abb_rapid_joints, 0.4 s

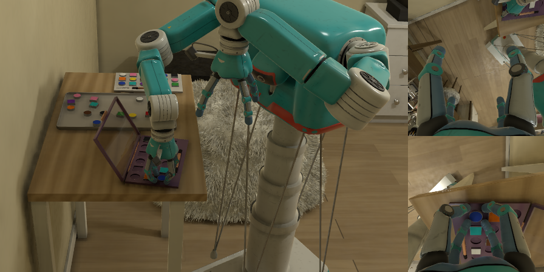R joints 71 14 -73 73 71 -84 155, 454 1 25, 0 0 -100, 12 -99 0, 32, tips 0 -22 124, 23 0 123, 0 23 124, -22 0 123. L joints 86 59 -46 101 -76 115 -26, 432 243 359, 0 0 -100, 0 -100 0, 126, tips 0 73 123, 73 0 123, 0 -73 123, -73 0 123. Torso joints 455. Base. Camera 1069 1075 911, -49 -70 -52, -84 54 6
T_ROB_R: MoveAbsJ [71.2,14.0,-73.1,73.3,70.9,-83.9,155.1], vmax, fine, tool0;
T_ROB_R: g_MoveTo 31.8;
T_ROB_R: Set_thumb [0.0,-22.5,123.7];
T_ROB_R: Set_index [22.7,0.0,123.2];
T_ROB_R: Set_middle [0.0,22.7,123.5];
T_ROB_R: Set_ring [-21.8,0.0,123.4];
T_ROB_L: MoveAbsJ [85.8,59.4,-46.1,100.6,-76.3,115.2,-26.0], vmax, fine, tool0;
T_ROB_L: g_MoveTo 126.1;
T_ROB_L: Set_thumb [0.0,72.7,123.1];
T_ROB_L: Set_index [72.8,0.0,123.1];
T_ROB_L: Set_middle [0.0,-72.8,123.1];
T_ROB_L: Set_ring [-72.8,0.0,123.1];
Set_torso [454.8];
Set_base [0.0,0.0,0.0];

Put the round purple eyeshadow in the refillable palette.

T_ROB_R: MoveAbsJ [72.8,15.5,-73.5,75.3,72.7,-84.3,156.1], vmax, fine, tool0;
T_ROB_R: g_MoveTo 33.5;
T_ROB_R: Set_thumb [0.0,-23.3,123.7];
T_ROB_R: Set_index [23.0,0.0,123.2];
T_ROB_R: Set_middle [0.0,23.9,123.5];
T_ROB_R: Set_ring [-22.9,0.0,123.4];
T_ROB_L: MoveAbsJ [85.9,59.3,-46.2,100.5,-76.3,115.2,-26.0], vmax, fine, tool0;
